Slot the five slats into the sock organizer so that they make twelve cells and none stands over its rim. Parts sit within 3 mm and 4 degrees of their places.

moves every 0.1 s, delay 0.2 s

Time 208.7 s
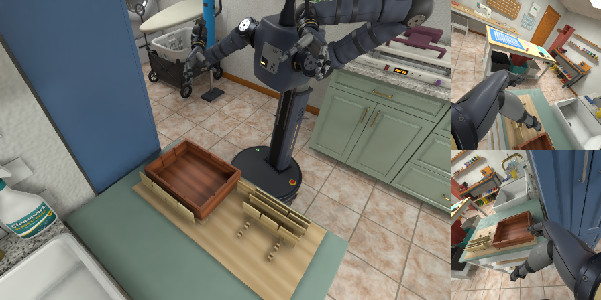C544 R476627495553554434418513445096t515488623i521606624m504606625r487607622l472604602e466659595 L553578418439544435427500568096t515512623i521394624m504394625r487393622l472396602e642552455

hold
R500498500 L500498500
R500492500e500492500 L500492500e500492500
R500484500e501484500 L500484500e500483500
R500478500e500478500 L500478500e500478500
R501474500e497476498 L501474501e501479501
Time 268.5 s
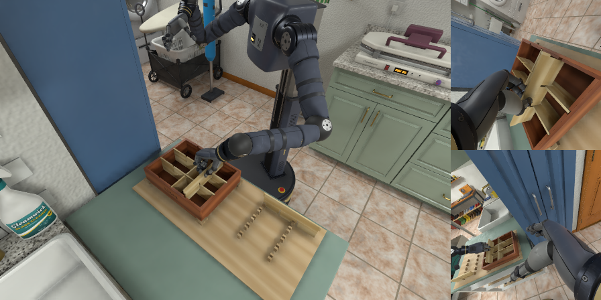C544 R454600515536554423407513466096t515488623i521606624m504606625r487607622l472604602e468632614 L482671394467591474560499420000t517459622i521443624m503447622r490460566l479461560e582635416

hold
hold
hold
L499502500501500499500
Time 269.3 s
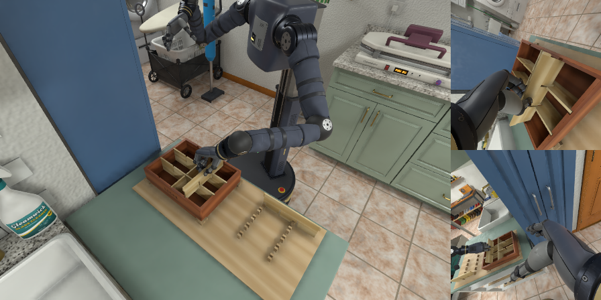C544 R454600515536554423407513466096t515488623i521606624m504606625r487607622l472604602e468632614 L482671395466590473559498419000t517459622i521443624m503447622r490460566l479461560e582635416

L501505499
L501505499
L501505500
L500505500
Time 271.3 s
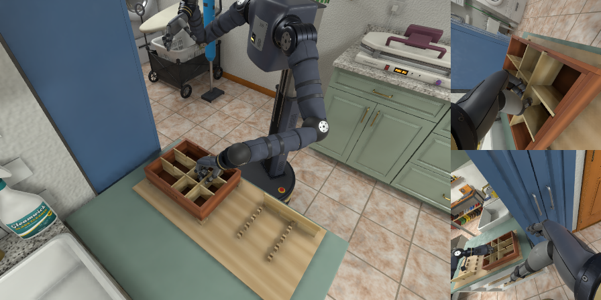C544 R454600515536554423407513466096t515488623i521606624m504606625r487607622l472604602e468632614 L482683394466590473559498419000t517459622i521443624m503447622r490460566l479461560e581639419

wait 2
Lt501491496i500505498m501504498
Lt501500500i500501500m500501500
Lt500501500i500498500m500499500
Lt500502500i500497500m499497500
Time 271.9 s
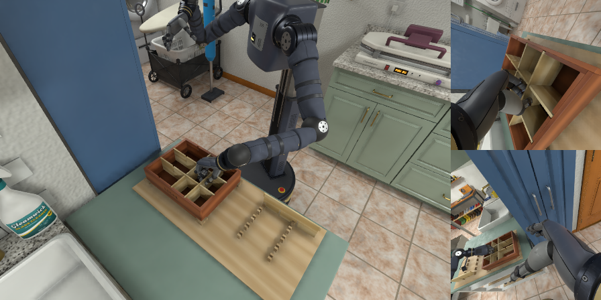C544 R454600515536553423407513466096t515488623i521606624m504606625r487607622l472604602e468632614 L482683394466590473559498419000t517459622i521442624m503447622r490460566l479461560e581639419

Lt500503500i500496500m499496500
hold
Lt499505500m501497501
Lt499506501i501499500m502496502
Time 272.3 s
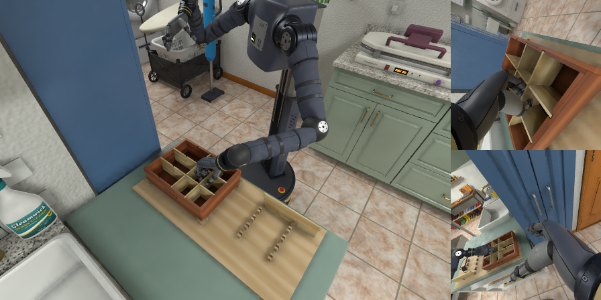C544 R454600515536554423407513466096t515488623i521606624m504606625r487607622l472604602e468632614 L482684394466590473559498419006t517462623i522439625m502443622r490460566l479461560e581639419

Lt498506501i502499500m502495502
Li502498501m502496502
L500495500m502497501
L500487500t499501501
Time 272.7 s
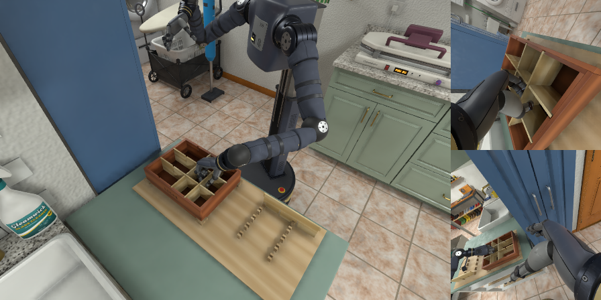C544 R454600515536553423407513466096t515488623i521606624m504606625r487607622l472604602e468632614 L482683394466590473559498419016t516469624i523437625m504438624r490460566l479461560e581639419

L501478500500499500500
L502469501501496500500
L506467499501492500500
L514472495500486500500
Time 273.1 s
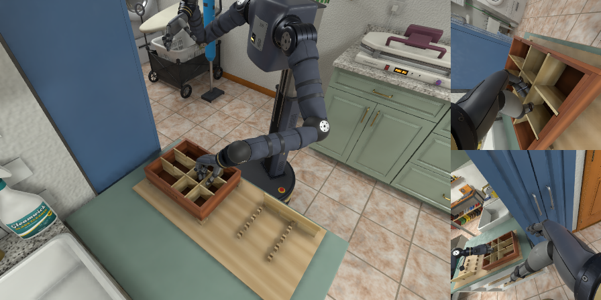C544 R454600515536553423407513466096t515488623i521606624m504606625r487607622l472604602e468632614 L482677394467590473560498420019t515470625i524436626m506436625r490460566l479461560e582636417

L523480492500482500500
L528487490500481500500
L531494489500481500500t500501500
L531498488499481500500
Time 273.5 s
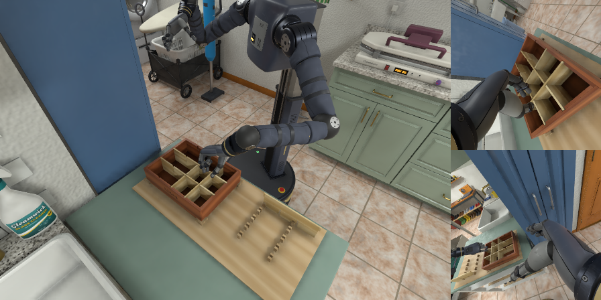C544 R454600515536553423407513466096t515488623i521606624m504606625r487607622l472604602e468632614 L488666392472590467574498432019t515470625i524436626m506436625r490460566l479461560e590633417

L531500487499481500500e522509521
L531500487500481500500
L531501487500481500500
L531500487499481500500
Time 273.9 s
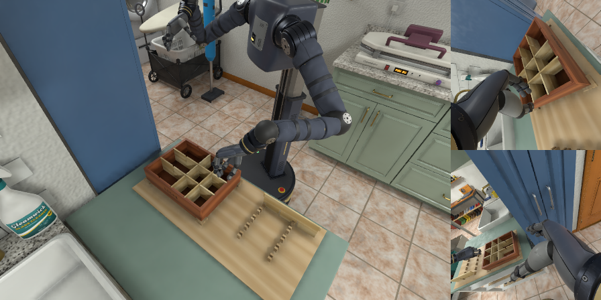C544 R454600515536553423407513466096t515488623i521606624m504606625r487607622l472604602e468632614 L504665386483590460591499459020t515471625i524436626m506436625r490460566l479461560e603636427

L530500487499481500500
L531500487500481500500
L531500488500481500500
L531500488500481499500
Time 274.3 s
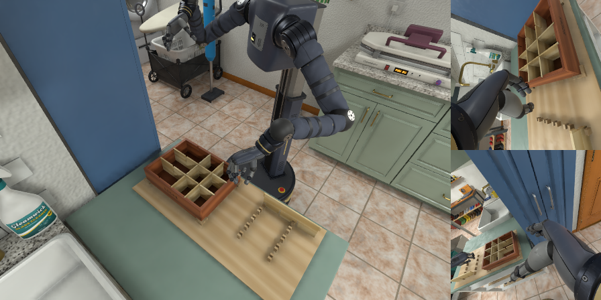C544 R454600515536553423407513466096t515488623i521606624m504606625r487607622l472604602e469632614 L518665380495590457599499487020t515471625i524436626m506436625r490460566l479461560e610639436

L531500487499481499500
L532500486499481500500
L532500486500481500500
L531500487500481500500
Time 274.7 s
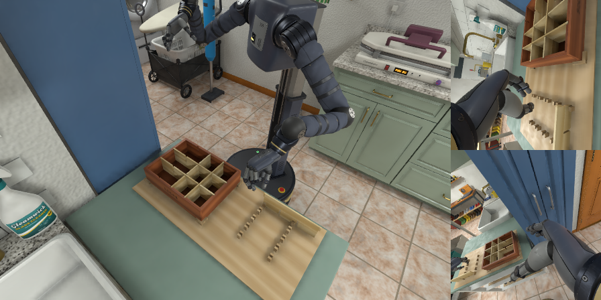C544 R454600515536553423407513466096t515488623i521606624m504606625r487607622l472604602e468632614 L530665375506590457599499512020t515471625i524436626m506436625r490460566l479461560e612641441

L530501487499481500500
L531503486499481500500
L530508486500480500500
L528513487500481499500
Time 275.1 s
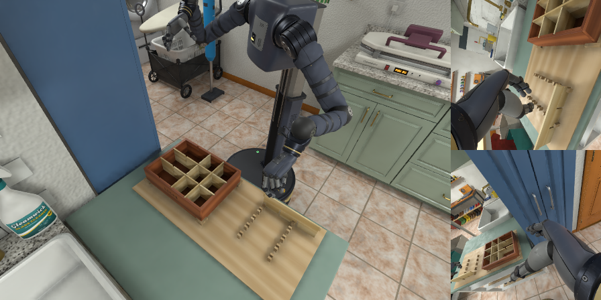C544 R454600515536554423407513466096t515488623i521606624m504606625r487607622l472604602e468632614 L544665369517590460592500540020t515471625i524436626m506436625r490460566l479461560e613644448

L521518490500483499500
L513522494500486500500
L505519498499491500500
L501509500499496500500
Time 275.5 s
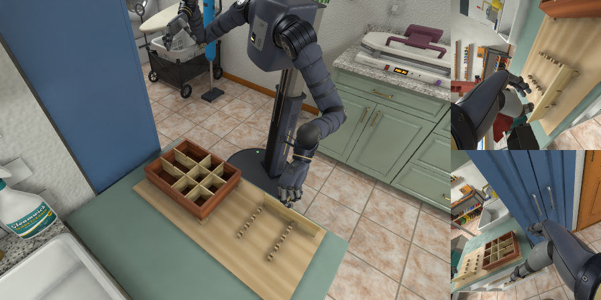C544 R454600515535554423407513466096t515488623i521606624m504606625r487607622l472604602e468632614 L557671363529590467575500566020t515471625i524436626m506436625r490460566l479461560e610649453

L500502500
hold
hold
L499506500
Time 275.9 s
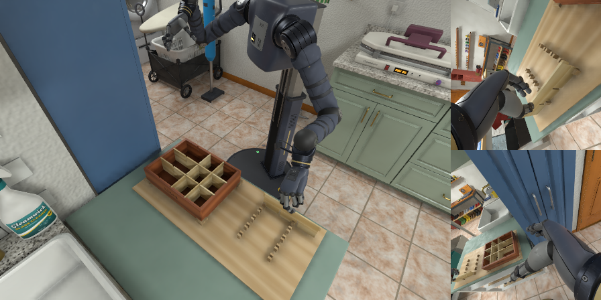C544 R454600515536553423407513466096t515488623i521606624m504606625r487607622l472604602e468632614 L558675363531590468571500570020t515471625i524436626m506436625r490460566l479461560e609650455

L499512500
L499514500
L499514500
L500514500
